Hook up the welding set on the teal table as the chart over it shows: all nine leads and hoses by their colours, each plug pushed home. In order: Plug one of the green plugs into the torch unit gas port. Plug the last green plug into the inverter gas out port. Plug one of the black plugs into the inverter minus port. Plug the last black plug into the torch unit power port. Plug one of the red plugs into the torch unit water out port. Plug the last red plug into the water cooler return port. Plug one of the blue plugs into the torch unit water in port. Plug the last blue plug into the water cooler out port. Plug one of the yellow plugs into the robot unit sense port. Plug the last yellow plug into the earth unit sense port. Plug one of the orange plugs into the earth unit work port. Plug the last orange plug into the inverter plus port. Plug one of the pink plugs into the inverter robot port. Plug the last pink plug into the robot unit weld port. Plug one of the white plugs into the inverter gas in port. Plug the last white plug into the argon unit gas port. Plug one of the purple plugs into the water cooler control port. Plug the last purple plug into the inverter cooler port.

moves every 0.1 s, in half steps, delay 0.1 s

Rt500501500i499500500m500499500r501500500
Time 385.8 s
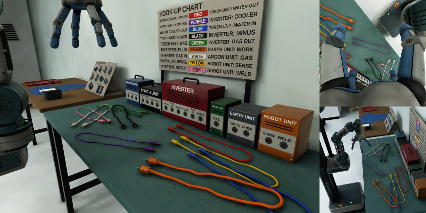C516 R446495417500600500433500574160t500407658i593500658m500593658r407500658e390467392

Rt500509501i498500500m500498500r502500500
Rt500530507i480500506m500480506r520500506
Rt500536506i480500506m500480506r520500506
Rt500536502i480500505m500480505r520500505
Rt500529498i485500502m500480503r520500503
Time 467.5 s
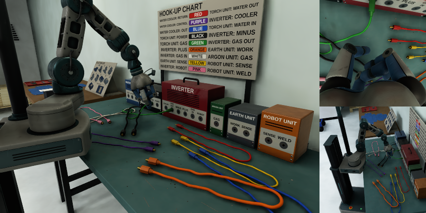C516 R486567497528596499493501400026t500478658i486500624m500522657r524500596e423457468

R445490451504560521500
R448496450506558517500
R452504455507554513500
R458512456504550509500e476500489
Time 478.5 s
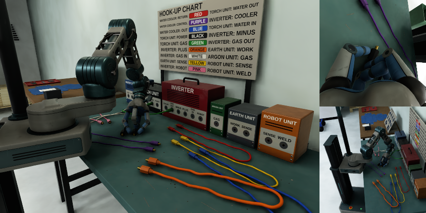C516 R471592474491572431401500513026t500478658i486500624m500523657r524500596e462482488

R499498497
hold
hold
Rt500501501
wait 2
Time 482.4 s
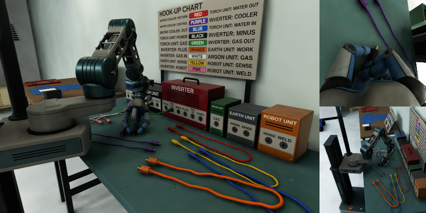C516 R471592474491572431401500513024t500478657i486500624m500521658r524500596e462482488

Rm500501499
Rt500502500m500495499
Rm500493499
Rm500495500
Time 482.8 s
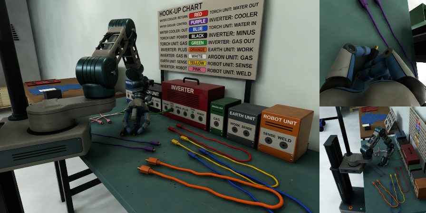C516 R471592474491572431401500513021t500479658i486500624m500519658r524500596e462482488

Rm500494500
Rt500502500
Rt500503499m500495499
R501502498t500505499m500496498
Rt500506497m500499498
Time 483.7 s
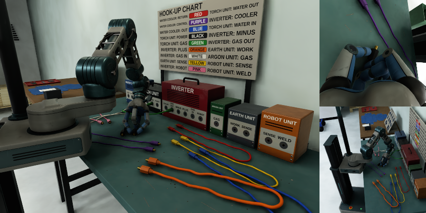C516 R471592474491572431401500513019t500482657i486500624m500520658r524500596e462482488

Rt500499500m500495498
Rt500502502m500495501
Rt500507502m500491498
Rm500492497
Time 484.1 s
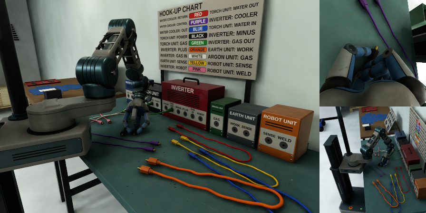C516 R471592474491572431401500513019t500481658i486500624m500520658r524500596e462482488

Rt500509500
Rt500510497
Rt500509495
Rt500503496
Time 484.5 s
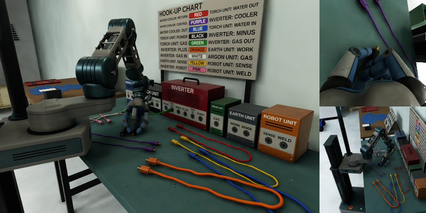C516 R471592474492572431401501513018t500485660i486500624m500521659r524500596e462482488

Rt500497498
Rt500495498
Rt500497498
Rt500502497
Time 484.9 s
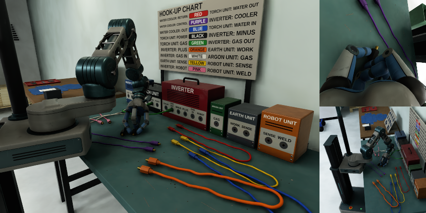C516 R471592474491572431401500513020t500480658i486500624m500518657r524500596e462482488

Rt500508497
Rt500512498
hold
Rt500505501
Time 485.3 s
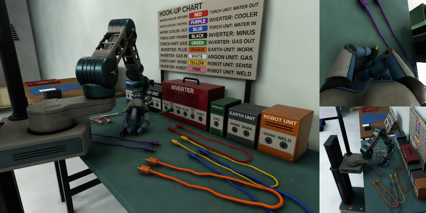C516 R471592474491572431401500513018t500481657i486500624m500518657r524500596e462482488

Rt500505500m500490497
Rt500506498m500490496
Rt500506496
Rt500507495
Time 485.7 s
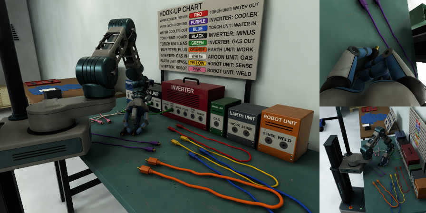C516 R471592474492572431401501513018t500483659i486500624m500520659r524500596e462482488

Rt500505495m500490496
Rt500507494
Rt500508494
hold
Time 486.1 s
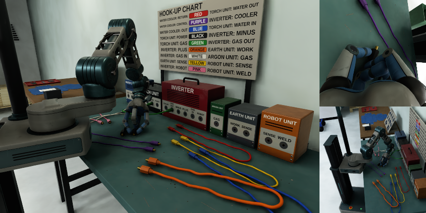C516 R471592474491572431401500513018t500483656i486500624m500520658r524500596e462482488

hold
hold
R490486497
R482470495500502500500
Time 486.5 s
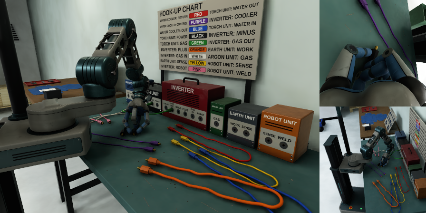C516 R471592474491572431401500513018t500483656i486500624m500520658r524500596e462482488

R483466497500512500500
R488470500500526500500
R493474505500536500500
R493472508500542500500
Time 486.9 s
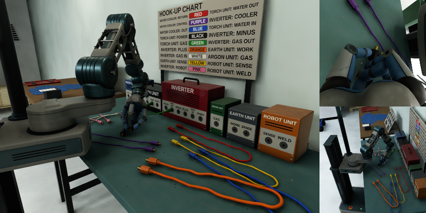C516 R467586474486572432402501521018t500484655i486500624m500521659r524500596e462477484

R495472513500548500500
R497474519502552501500
R498474524502556501500
R501476528502560501500
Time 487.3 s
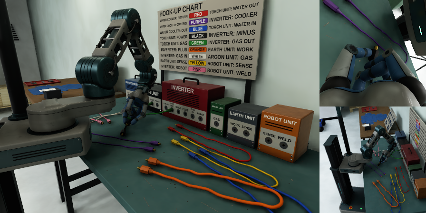C516 R466580477465573441414501552018t500484655i486500624m500521659r524500596e469474479

R503478531502564501500
R505480532501566503500
R506480535502566501500
R506484535502568501500
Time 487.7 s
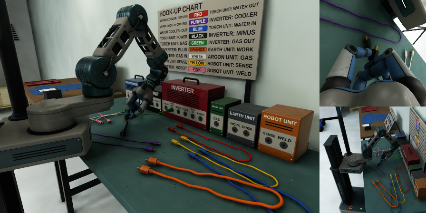C516 R465576483444573462445501583018t500484655i486500624m500521659r524500596e476472473

R506486535502568501500
R507488536502568501500
R509490537502568501500
R506492538502568501500
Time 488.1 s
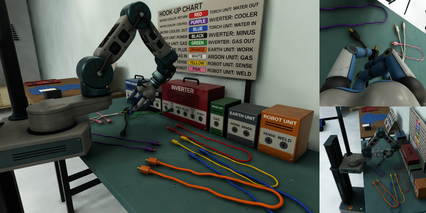C516 R466572493433574496494500600018t500484655i486500624m500521659r524500596e480470464

R509494537502568501500
R509496537502566501500
R509496537501566498500
R509498537501568498500
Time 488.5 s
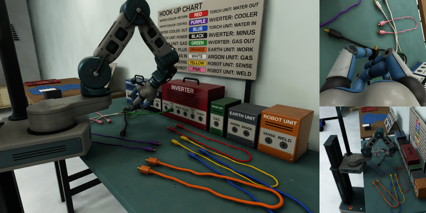C516 R468571500437574523535500594018t500485655i486500624m500522659r524500596e479468459

R509498537501568498500
R511500538500566500500
R511502538500566500500
R511504538501566498500
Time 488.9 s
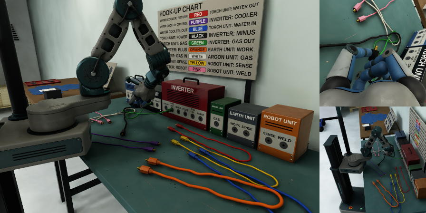C516 R470571510458574552578500563018t500485655i486500624m500522660r524500596e471463455

R511504538501568498500e440486513
R511504538501568498500e427492524
R510506540499566497500e421496532
R513508539498566499500e419498535
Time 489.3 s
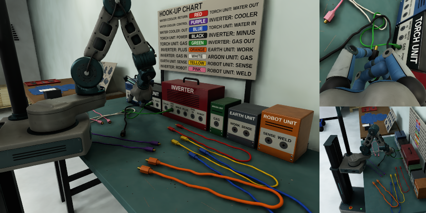C516 R473572517483574565597500526018t500485655i486500624m500522660r524500596e462461457

R513510539498566499500e416502540
R513512539498566499500e407506544
R514512537498564499500e406508546
R515512536499564497500e409512548
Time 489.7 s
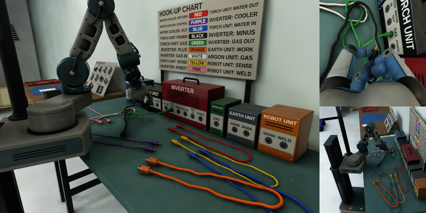C516 R477574527517575564597501474018t500485655i486500624m500522659r524500596e441463468

R517512535499560497500e422512550
R517512535499556497500e431514553
R517510532498552499500
R516512529497550498500
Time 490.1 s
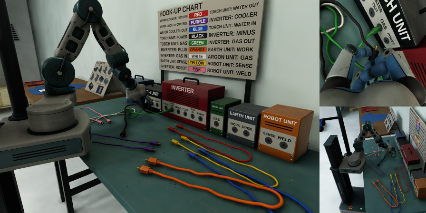C516 R481577533541575552578501438018t500485655i486500624m500522659r524500596e428465478

R516512525497546496500
R512510523499540497500
R514510519499528497500
R514512517498516499500
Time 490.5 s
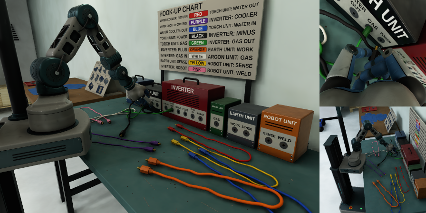C516 R484580537554575537556500417018t500485655i486500624m500522660r524500596e422470487

R510508510
R504502505
hold
hold
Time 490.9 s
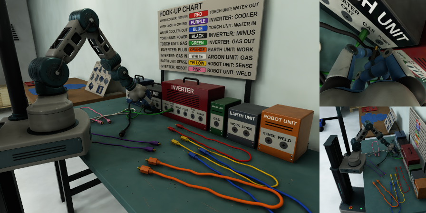C516 R486581539556575534552500415018t500485655i486500624m500522660r524500596e422472489

hold
R504502509501514498500
R507502516502526497500
R507502520502526497500
